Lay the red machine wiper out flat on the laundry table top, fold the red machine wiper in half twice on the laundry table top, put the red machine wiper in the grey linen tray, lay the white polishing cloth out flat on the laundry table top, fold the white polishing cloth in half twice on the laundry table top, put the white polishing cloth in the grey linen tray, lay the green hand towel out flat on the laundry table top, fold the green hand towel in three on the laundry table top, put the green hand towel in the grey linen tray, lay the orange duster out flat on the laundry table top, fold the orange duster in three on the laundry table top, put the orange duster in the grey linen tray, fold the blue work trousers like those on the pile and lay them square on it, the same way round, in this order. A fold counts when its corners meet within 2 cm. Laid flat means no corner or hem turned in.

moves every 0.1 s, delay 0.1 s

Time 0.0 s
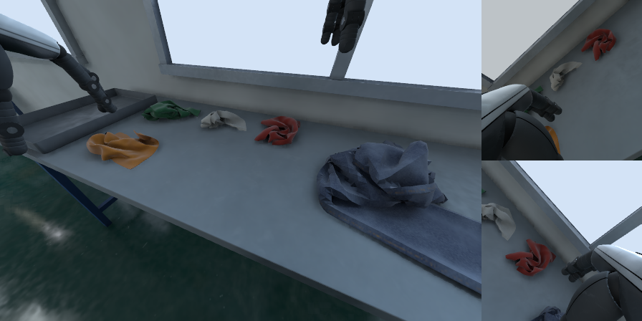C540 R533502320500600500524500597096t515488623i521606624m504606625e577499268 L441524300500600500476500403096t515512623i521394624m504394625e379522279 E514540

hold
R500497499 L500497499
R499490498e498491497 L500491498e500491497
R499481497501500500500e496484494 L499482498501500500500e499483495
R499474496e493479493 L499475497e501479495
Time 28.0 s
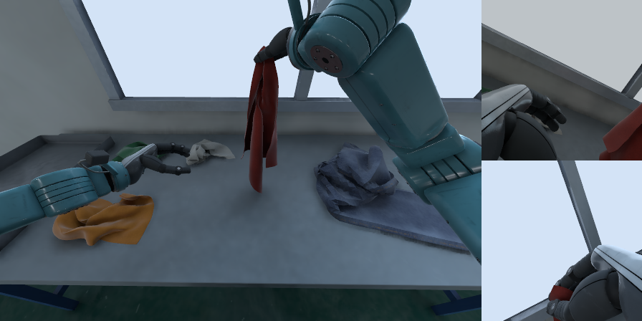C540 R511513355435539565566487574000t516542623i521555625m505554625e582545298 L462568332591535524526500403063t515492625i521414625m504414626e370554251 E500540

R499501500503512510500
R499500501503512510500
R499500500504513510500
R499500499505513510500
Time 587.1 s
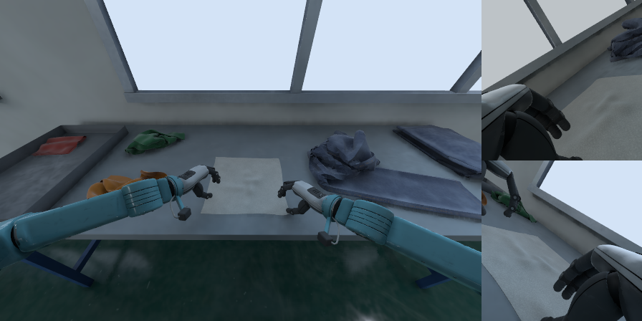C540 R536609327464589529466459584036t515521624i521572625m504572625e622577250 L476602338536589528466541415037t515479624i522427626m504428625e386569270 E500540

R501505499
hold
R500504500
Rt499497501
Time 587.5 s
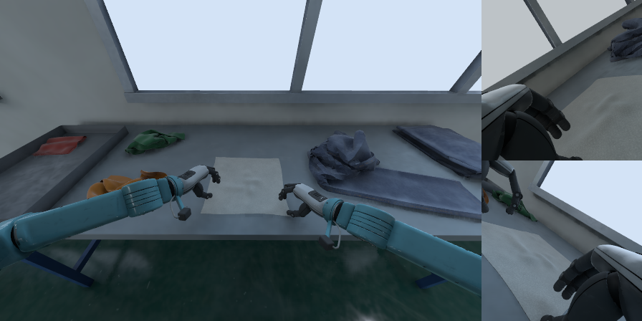C540 R537610327464589529465459584034t516523624i521572625m504572625e622577249 L476602338536589528466541415037t515479624i522427626m504428625e386570270 E500540

hold
Rt499496501
hold
Rt499495501
hold
Rt498494501
hold
Rt498493500
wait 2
Rt498493501
hold
R500503500t498492501
R500499500
R500494501
R499489502
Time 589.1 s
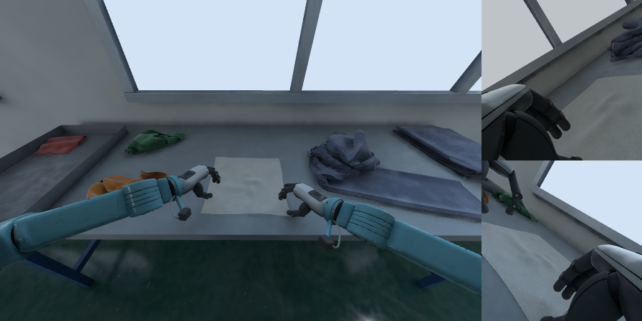C540 R537610327464589528466459584037t515521624i521572625m504572625e622577249 L476602338536589528466541415037t515479624i522427626m504428625e386570270 E500540

R498486503500500500500t500501500
R495487509t501505500
R492490514
R493494511
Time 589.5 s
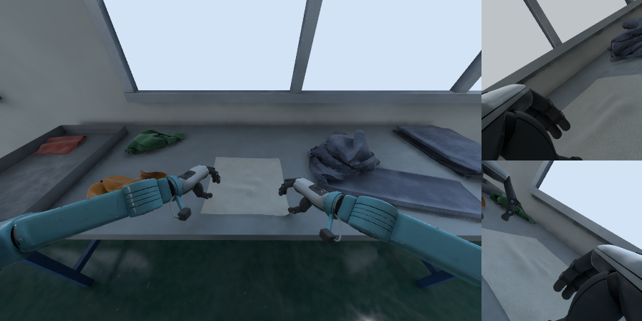C540 R536605328464589528466459585040t514517625i521572625m504572625e621576252 L476602338536589528465541415037t515479624i522427626m504428625e386569270 E500540

Rt501502499
hold
hold
hold
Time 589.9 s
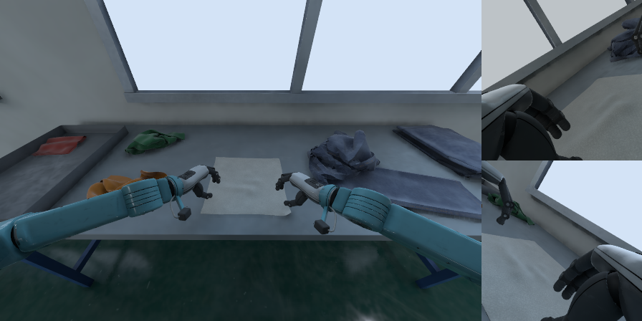C540 R534603331464589528466459585036t515521624i521572625m504572625e620576255 L476602338536589528465541415037t515479624i522427626m504428625e386569270 E500540

R498506510502496501500 L499507504502504498500
R495512519504492503500 L499513507504508497500
R494515523505490504500 L498517509505509497500
R494513520505491504500 L498516509505509497500
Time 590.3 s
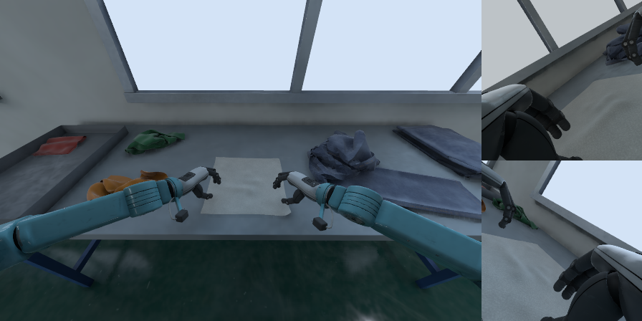C540 R532607337459586528459454579036t515521624i521572625m504572625e618576258 L476607340541587529460546421037t515479624i522427626m504428625e385571268 E500540

R497510512503495502500 L499512506503506498500
R499507503 L499507500
R499504490 L498504488
R498503480t500499501 L496503478
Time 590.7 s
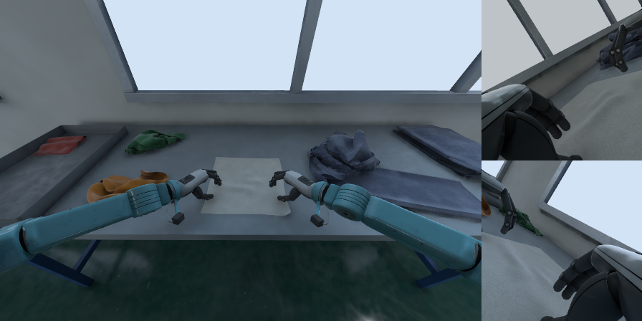C540 R531610339456585529456451576034t515523624i521572625m504572625e617577259 L476610340544585529456549424033t515476624i522427626m504428625e385571267 E500540

R497502474 L495503474t500504501
R496501473t499496501 L496502473
R497501473e506503484 L496503473t499506501
R497501473t499495501 L496503473t499507501
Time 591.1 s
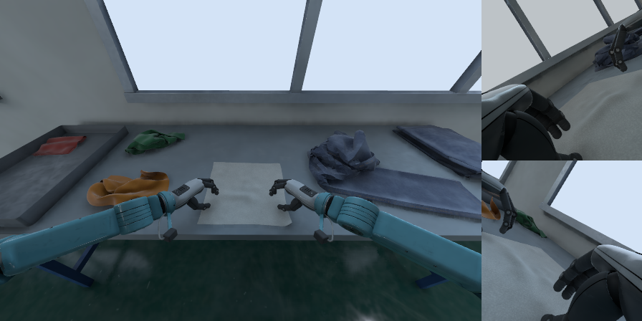C540 R530610330456585529456451576033t515524624i521572625m504572625e619579254 L474610331544585529456549424033t516475624i522427626m504428625e381573261 E500540

R497501473t500494501 L496503473t499508501
R496502475 L497503474t499509501
R498502484t500494501 L498503483t499509501
R499501493500500501500t500492500i500502500m500502500 L499502493500500499500t499511501i499499500m500498500
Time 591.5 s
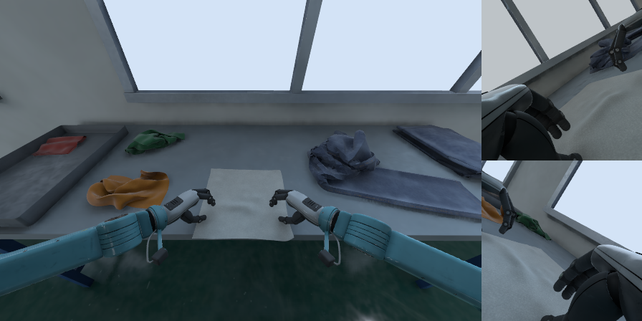C540 R529610319456585529456451576034t515523624i521572625m504572625e621580247 L473610320544585529456549424033t515475624i522427626m504428625e378573254 E500540

R502497497504500504500 L499498497503500496500t499512501
R503493496507500507500t500491500i500502500m500502500 L497493496507499493500t499513501i500498500m500498500
R504489495509501508500t500493500i500502500m500502500 L497489494510499491500t499512501
R503488493510501509500t500498500i500503500m500503500 L497488492511500491500t500509500i500497500m500498500
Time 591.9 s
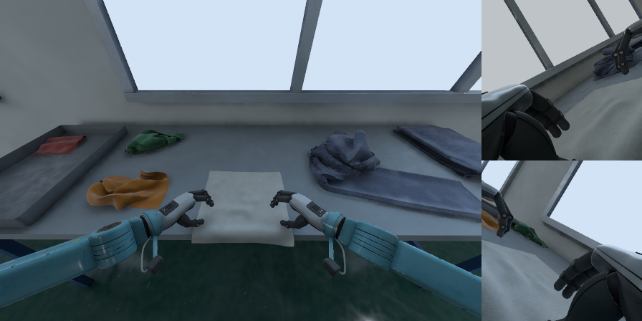C540 R529607318450579535460444572044t515515624i521574625m504574625e622581242 L472607318550580535460556428045t515485625i521426626m504426625e377575249 E500540

R503493484510501508500t500501500i500503500m500503500 L497492483510499492500t501500500i500497500m500497500
R504497473510501507500t500501500i500504500m500504500 L496496474510498493500i500496500m500495500e504520454
R505499468510502506500t500499500i500504500m500504500 L496498468510498494500i500496500e510522444
R505500468510502506500 L496499467510498494500t500499500i500496500m500496500e519526435
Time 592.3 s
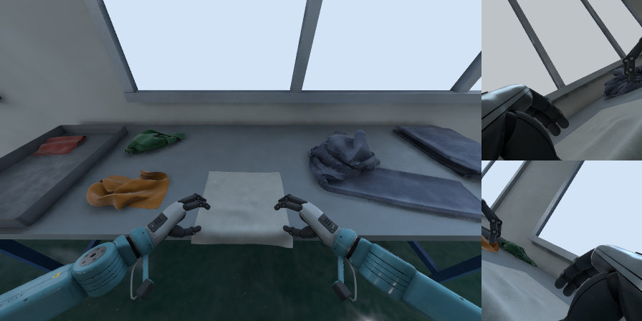C540 R530604310442568546468430563049t515515624i521578625m504578625e620586227 L471604311557568546468570437052t515488625i521422626m504421626e377582234 E500540

R505501469510503506500t500496500i500504500m500504500 L496500467510497494500t500501500i500496500m500496500
R504503470510503505500t500498500i500502500m500502500 L496502469509497494500
R503509479508503504500t500496500i500503500m500503500 L496510480508497496500t500503500i500497500m500497500
R502517490507503503500t500498500 L498519491507497497500
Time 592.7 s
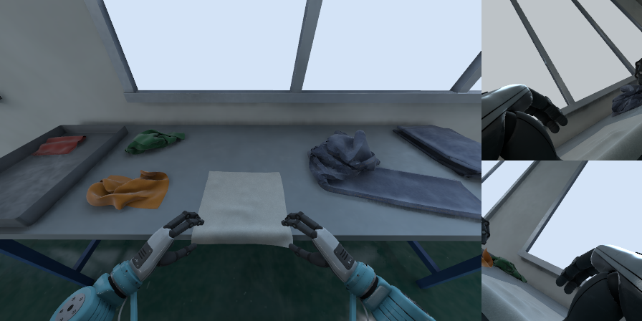C540 R533605297440555558477418553056t515511624i521582625m504582625e609592199 L469605297561555558477582447057t515489625i521417626m504417626e395595199 E500540

R501522498507503502500t500497500i500503500m500503500 L499523497507496498500t500503500i500497500m500498500
R500521498506503502500 L500521498506496498500
R500513498504502502500 L500513498504498499500
Lm500499500
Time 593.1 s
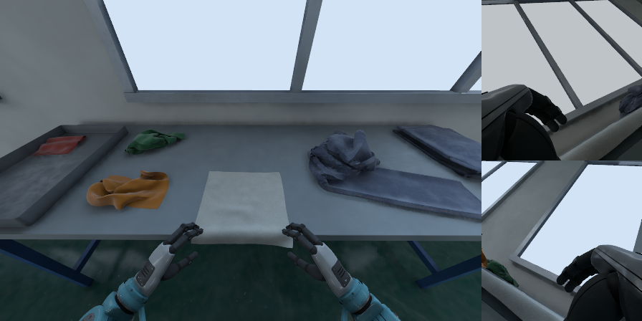C540 R533612296440547565482413546061t515509624i521585625m504585625e598597193 L469612296559548565481587454062t515492625i521415626m504415625e414602188 E500540

hold
hold
hold
R497503505t500499500i500501500m500501500 L501503505
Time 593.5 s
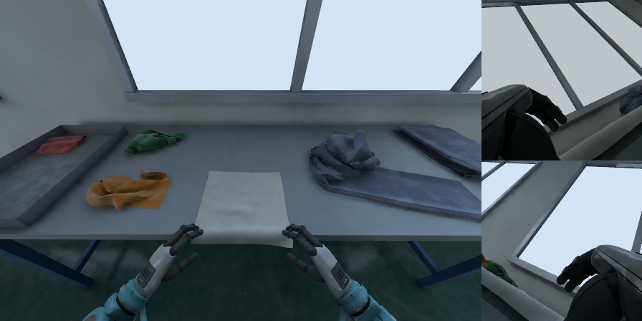C540 R533612296440547565482413546062t515509624i521585625m504585625e598597192 L469612296559548565481587454062t515492625i521415626m504414625e414602188 E500540

R495506509t500498500 L502506509t500501500i500499500m500499500
R495508511i500501500 L503507512500500499500
R496507511500500499500 L502507512
R497504512 L501504511
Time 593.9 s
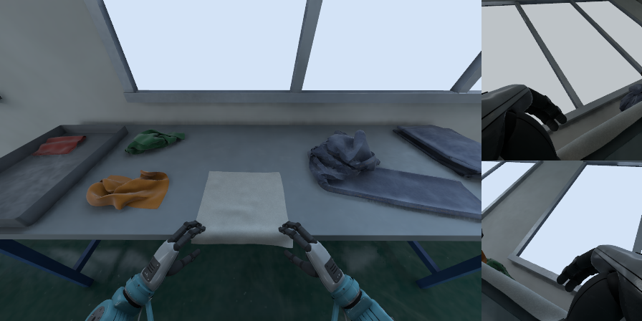C540 R531615300440547565482413546064t515507624i521586625m504586625e597600195 L470615300560547565482587454064t515492625i521414626m504414625e415604191 E500540

R499501512 L500501511
R501499512 L500500511
R501498511t500503500i500497500m500497500 L500498511i500502500m500503500
R500494506i500498500m500499500 L499494506t500498500i500503500
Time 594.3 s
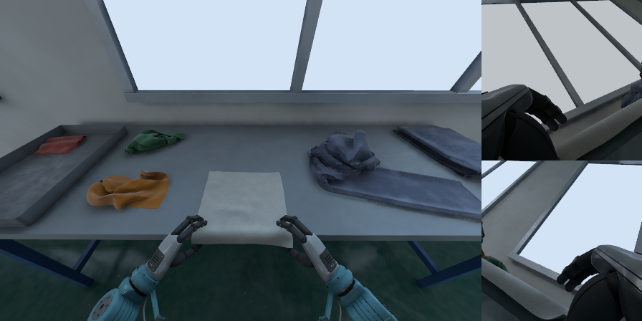C540 R531615305441548565481413546063t515507624i521586625m504585625e597602202 L470615305560547565482587454063t515492625i521414626m504414625e414606197 E500540

R500489501t501509500i500494500m500497500 L499489501i500504500m500505500
R501486498t500504500i500496500m500496500 L499486499i500504500m500504500
R501486497t500504500i500497500m500497500 L500486498t500495500i500505500m500505500
R501488498t500513498i500491499m500494499 L500488498t500492500i500505500m500505500
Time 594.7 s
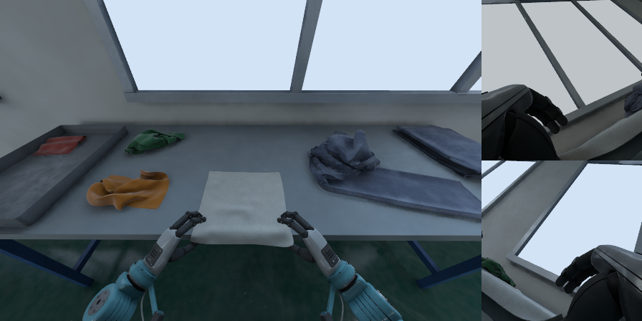C540 R531610305441548565481413546053t515513625i521580625m504581625e599601202 L470610305560547565482587454055t515490625i521419626m504420626e409605198 E500540

R501490498t501517498i500489499m500493499 L499490498t500492500i500505500m500505500
R501493500t500499500i500499500m500498500 L499493500t500499499m500502499
R500495503t499498501i500500501m500500501 L500495502t501490498i500510499m500506499
Rt499494501i500503501m500499501 L500497502t500500499i500501500m500501500
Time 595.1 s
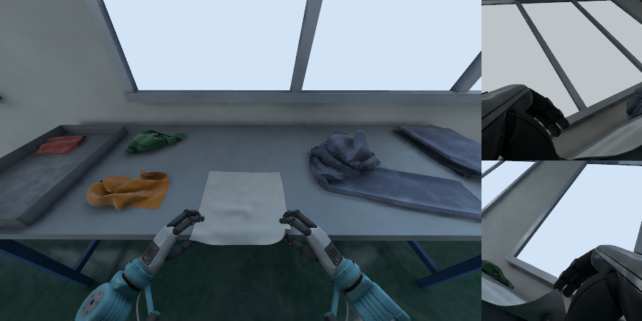C540 R531607305441548565481413546038t516522624i521574625m504577625e601600202 L469607305560547565482587454045t515484624i521424626m504424625e407603199 E500540

Rm500498500 L500499501t500492499i500504499m500502500
Lt499502500i500496500m500498500
Lt500502501
hold
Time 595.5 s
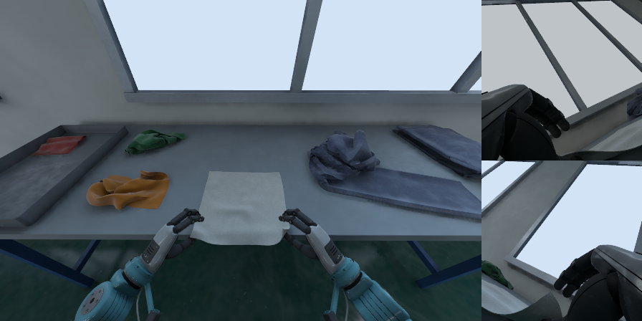C540 R531606305441548565481413546041t515519624i521575626m504576625e601600203 L470606306560547565482587454038t515479624i521427625m504426625e406603200 E500540

hold
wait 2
R499499502493498498500t500498500i500502500m500501500 Lt500499500i500501500m500501500
R497498505487496496500t500497500m500502500 Lt500498500i500502500
R497498506485496495500t500496500i500503500m500503500 L500501500t500495499
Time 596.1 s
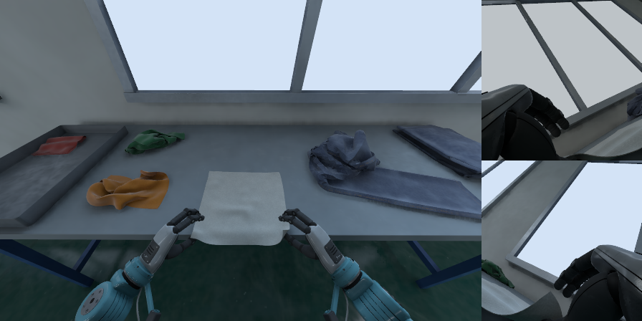C540 R531606306440553561479417551043t515518624i521576626m504576625e608597208 L470606306560547565482587454041t515482625i521425625m504425625e406603200 E500540

R497498506485496495500t500498500 Lt500498499m500501500
R496498506485495494500t500497500i500503500m500503500 Lt500497499i500501500
R497500506486496494500t500501500i500499500m500499500 L500501499499500500500t500500501i500501500m500501500
R500502502491498496500t501506500i500496500m500498500 L499502499t500499500i500501500
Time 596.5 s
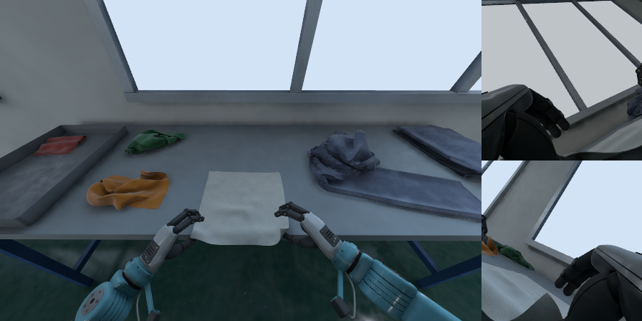C540 R529606308442567546470430565049t515515624i521579626m504579625e618589221 L469607306560547565482587454037t516478624i521427625m504426625e407604199 E500540

R502503498497499499500t500503500i500498500 L499502499498501501500t500491499i500507499m500503500
R502503495t500505500i500494500m500495500 L499503499498501501500t500496500i500504500m500504500
R502503496t500504500i500494500m500495500 L500503499498501501500t499498500i500504500m500504500
R501502496t500504500i500494500m500495500 L500503498498500501500t499499501i500503501m500504501
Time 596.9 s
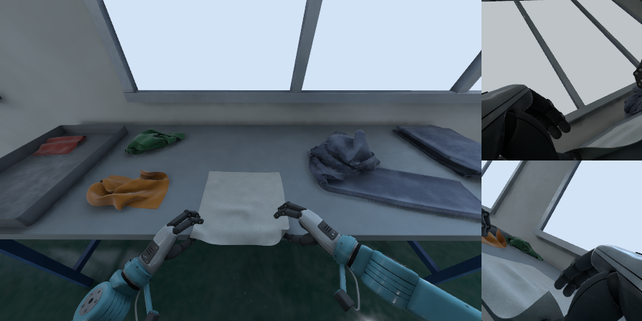C540 R530608307443572539466436569042t515519624i521575626m504576625e621585226 L469608305560549563481585452027t516473624i521432625m504429625e404602200 E500540

R501503497t500506500i500494500m500493500 L500502499498500501500t500498500i500503500m500506500
R501503496t500504500i500494500m500495500 L499503499498500501500t500497500i500504500
R502503497t500506500i500494500m500493500 L499503499498501501500t500496500i500505500m500505500
R502503496t500510500i500494500m500495500 L499503499497501501500m500504500
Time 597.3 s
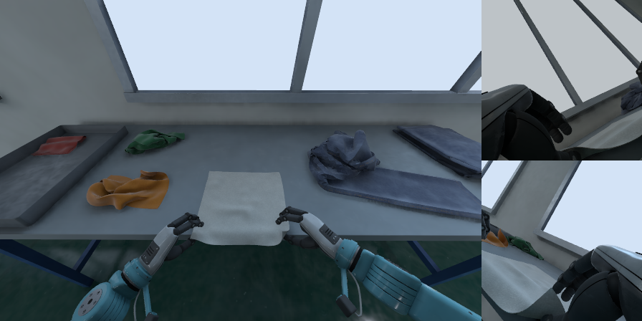C540 R530609305443572539467436569027t515525624i521566626m504568625e621585223 L469609304559552561479583449020t515471624i521436625m504436625e401601201 E500540

R502504496t500505500i500494500m500495500 L499503499t500497500i500505500m500504500
R501503496t500504500i500493500m500495500 L500503498498500501500t500496500i500505500m500505500
R501503497t500505500i500493500m500495500 L500503498498500501500t500496500i500505500m500505500
Ri500493500m500495500 Lt500496500i500505500m500505500
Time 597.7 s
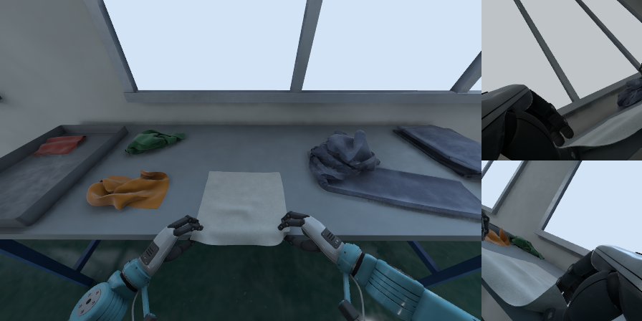C540 R531610304443572539467436569014t515532625i521559626m504562625e621585221 L469610304559555559478582447011t515467624i521441626m504440625e399600202 E500540

R501501500t500505500i500493499m500495500 Lt500496500i500506500m500505500
Rt500505500i500493499m500495500 Lt500496500i500506500m500505500
R501499500t500505500i500494499m500494500 L500498501499501500500t500496500i500506499m500505500
R501493504498499501500t500506500m500494500 L501491506494504500500t500496500i500506498m500505500
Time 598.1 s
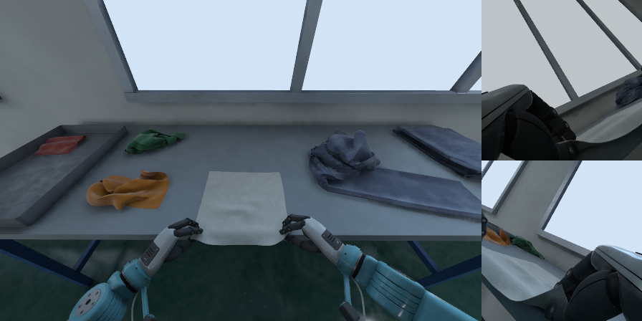C540 R531611304443572539467436569000t516538625i522551626m504555626e621585221 L469611304559556559477581446000t515462624i521448626m504447625e397599203 E500540

R501487509497497502500t500508499m500494499 L502484510488507501500t500494500m500505500
R500484512496497502500t500506498m500498499 L500482513485509502500t500492498i499506498m500503499
R500484511496497502500t501517494i498489496m501494497 L498484513486508502500t502480492i498514494m500507496
R500489506t502527489i497482492m501491495 L497490508491505502500t503470486i497521490m501510494
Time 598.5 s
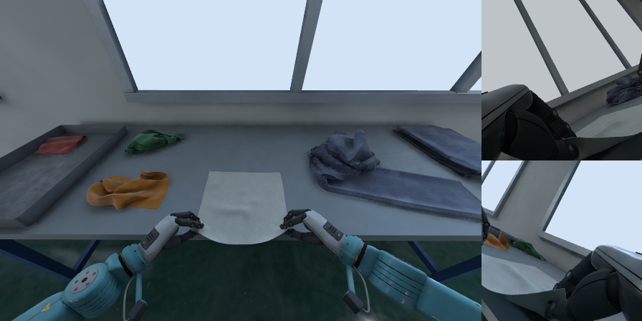C540 R532606306440572535466438570000t516538626i522552626m504552626e624581227 L470606306563564545471572437000t515463626i522448626m504450626e379586222 E500540

Rt503533485i497478490m501489494 Lt504468485i496522489m501510494
R500500500
hold
hold
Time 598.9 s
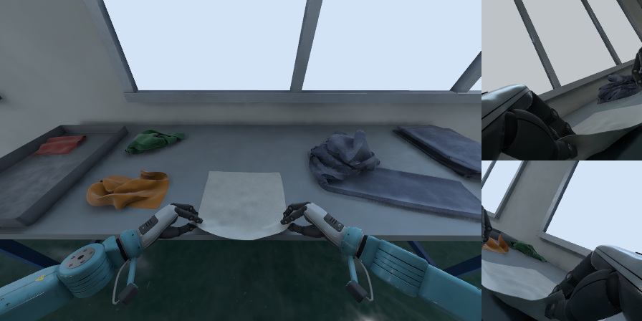C540 R532603308439572533465439571000t515538626i521549625m505551626e626578231 L469603308563568537467567433000t515461625i523449626m503453624e374577231 E500540

Lt504470486
hold
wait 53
R500496504495499500500 L501495504494501500500
R500491508490498499500 L501491508488502501500
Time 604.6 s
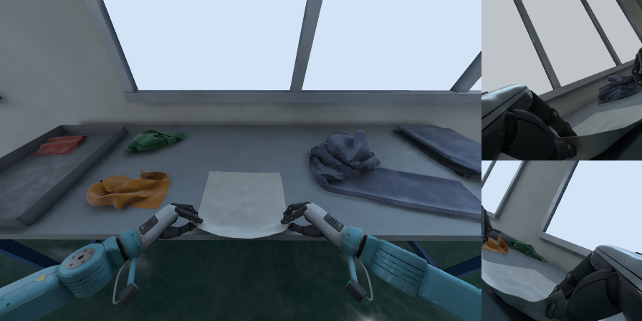C540 R531603309439573531465440572000t515539626i521549625m505551626e626576233 L469603309564569534467565431000t514460624i523449626m502453624e373575234 E500540

R501490511488497499500 L499490511486503502500
R501490509488497499500 L498491509486503503500
R502490508488498499500 L498490508486503503500e497468525
R502490509488498499500e503472522 L499490509485502503500
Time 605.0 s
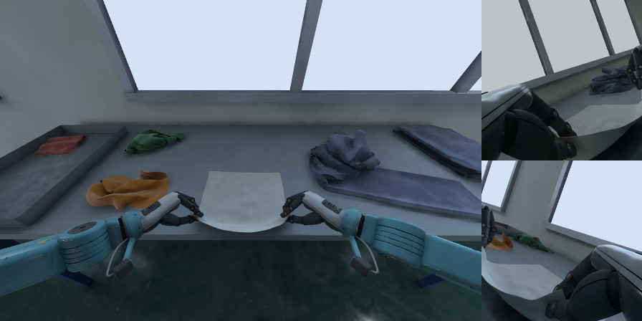C540 R532599312439578515462454580000t516539625i521549625m505551626e629565244 L469599312562576517462549421000t514460624i523449626m502453624e370560247 E500540

R502490509488498499500 L500490510485502502500
R502490511487498499500 L500490512485502501500
R500491513485500500500 L500491513485501501500e505476521
R500491515485501500500t503532485 L500491515484499501500e506480520
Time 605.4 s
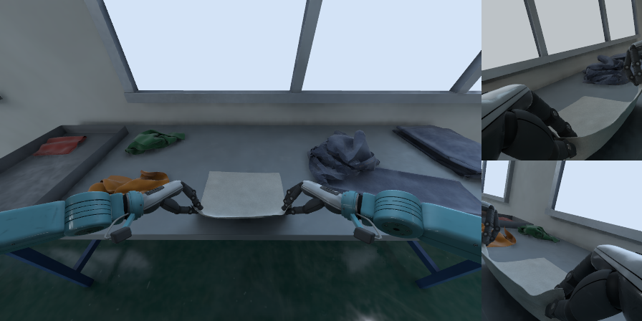C540 R532596316440580499460471587000t516539625i521550625m505551626e629557252 L468596316561580499459530414000t514460624i523449626m502453624e371549256 E500540

R501491515484502500500 L500491515484498500500e508482519
R501490515484502500500 L500490516484498500500
R500490515485502500500 L500491515484498500500
R500493515485503500500 L500493515485497500500
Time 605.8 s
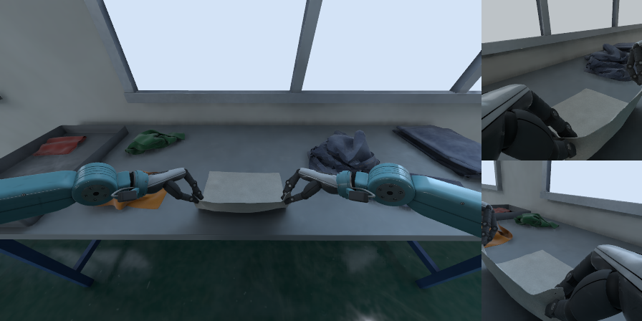C540 R533592322440578482462491592000t516539625i521550626m505551626e626556260 L468592322560578482462509408000t514460624i523449626m502453624e375543264 E500540

R500495517486505500500 L500494516486495499500
R501496518486506500500 L500495517486494499500
R501497519487507501500 L500497518486493499500
R501497519487507501500 L501498519486493500500
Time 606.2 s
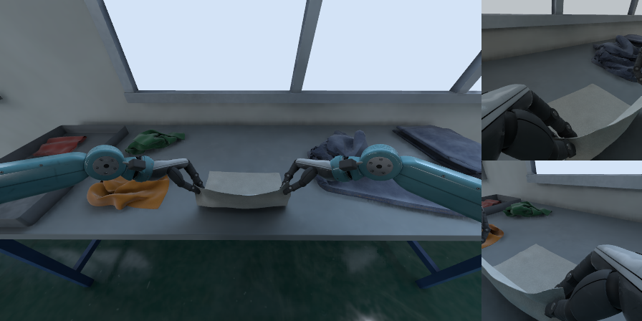C540 R533590328438573473468508594000t516539625i521550626m505551626e623556265 L468590328563573472468492406000t514459624i523449626m502453624e377542268 E500540

R502498519487507500500 L501497519487493500500
R502499519487508500500 L500498519487493499500
R502502519487509502500 L500502519488491498500
R501505520488509502500 L500506519488490498500e511498512
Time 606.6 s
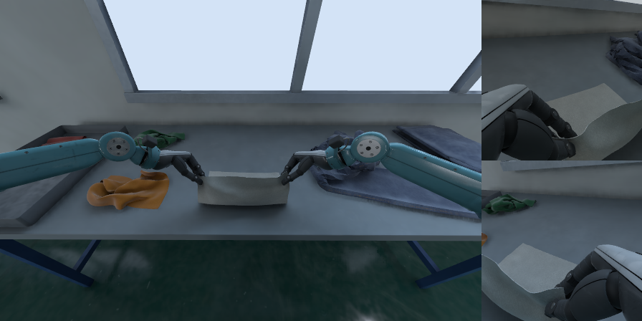C540 R533589336432565466480528594000t517539625i521551626m505551626e617556273 L469589337568565465479472406000t513459624i523449626m502453624e383542276 E500540

R502506520489509502500 L500506518489490498500
R502506520489510502500 L500505519489491498500
R502506519489510503500 L499506519489491498500
R502508520489510503500e489500512 L500509519488490497500
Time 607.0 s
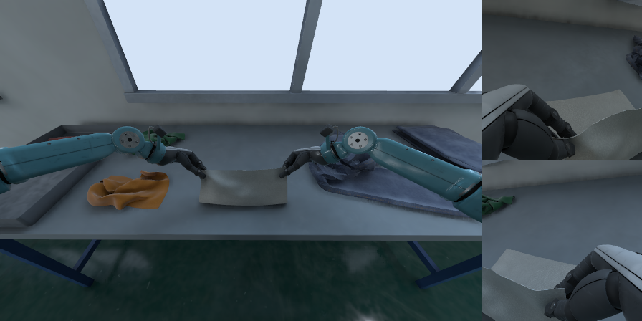C540 R534591345425557465491543590000t517539625i521551626m505551626e612557278 L469591344575556465490457410000t513458624i523449626m502453624e388542281 E500540

R502514520488511503500 L501514520488489497500
R501519521488512502500 L501519521488488497500
R501521521489512503500 L500521522489488497500
R501520518490511503500 L500520519490489498500
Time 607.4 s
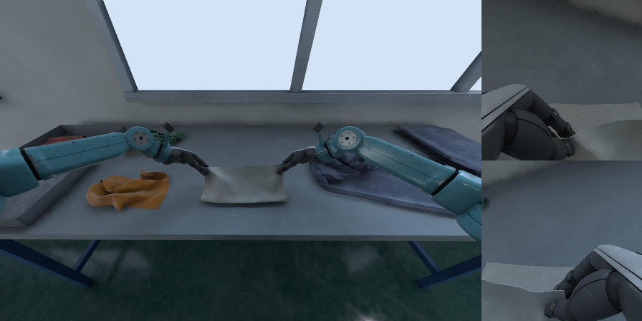C540 R534598353418548469503558581000t517539625i521550626m505550625e606559283 L470598353583547469502442419000t513458624i523449626m502453624e395547286 E500540

R501517514492508502500 L500517514493492499500
R500513511495506501500 L500513511495494499500
R500512510496506501500 L499512511496494499500
R501510508497505501500 L500510508496495499500
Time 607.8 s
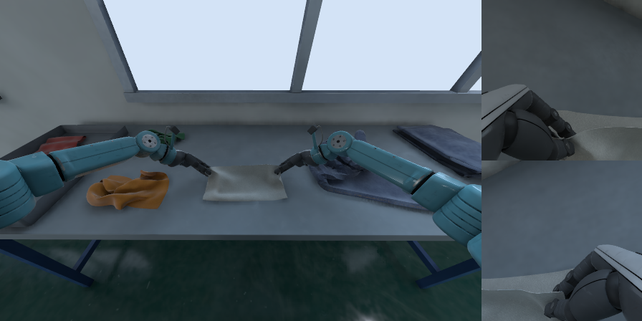C540 R534603358414543473508565575000t517539625i521550626m505549625e602561285 L470603358586543472508435424000t513457624i523449626m502453625e399550288 E500540

R501506504498503500500 L500505504
L500501501
R500500500
hold
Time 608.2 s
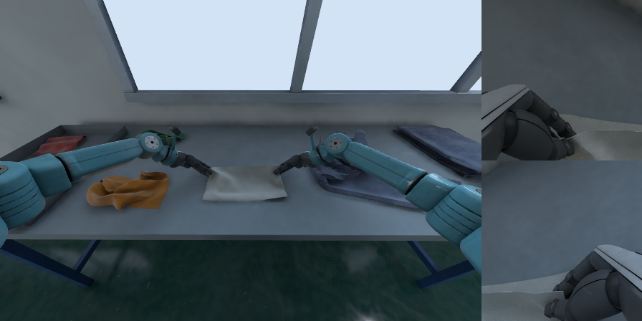C540 R534605360413542475511567573000t517539625i521550626m505549625e600562286 L470605360587541474510433427000t513457624i523449626m502453625e401551289 E500540

hold
hold
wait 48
R500500500500499500500 L500501501
R500503503498498499500 L500503505498501501500
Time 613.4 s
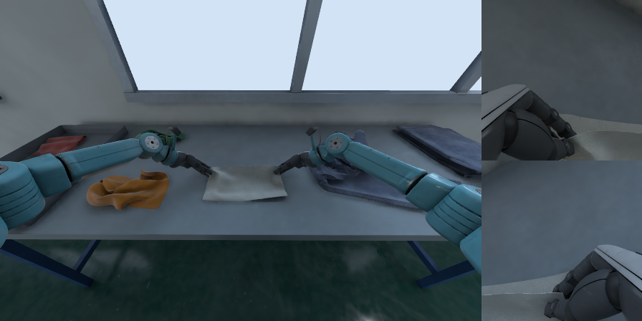C540 R534605360413542475511567573000t517539625i521550626m505549625e600562286 L470605360587541474510433427000t513457624i523449626m502453625e401551289 E500540

R500506507496496498500 L501505508496503502500
R500507509495496497500 L502506510495505503500
R500506509495496497500 L502506509495505503500
R500505507496496497500 L501505507496504503500
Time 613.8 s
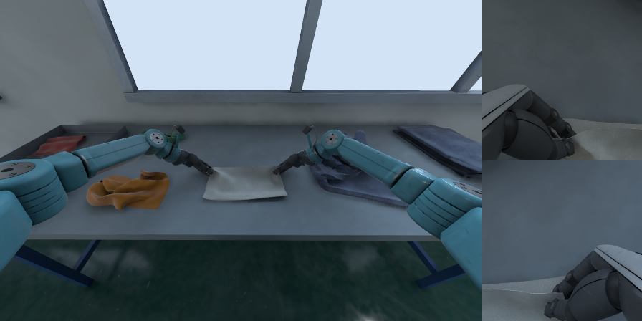C540 R534607362416543468509571570000t517539625i521550626m505549625e594562290 L470607363585542467508429430000t513457624i523449626m502453624e408553293 E500540

R499504505497495497500 L501505506497504503500
R499504505497495497500 L500505507497505503500
R500505505497496497500 L501504506497505503500
R500503503
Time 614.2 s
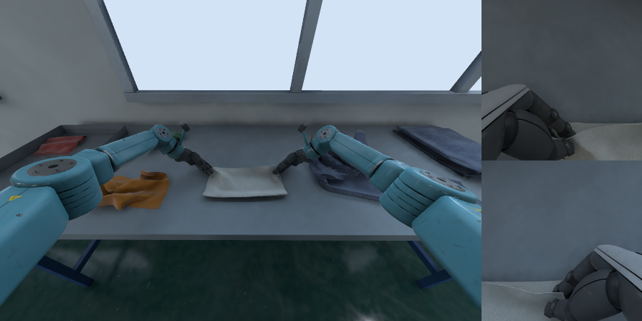C540 R534609365420544459507574567000t517539625i521550626m505549625e579559296 L470609366580544459507426433000t513457624i523449626m502453624e425555298 E500540

R500502500499499499500
R500502500
hold
R500502500500500500500
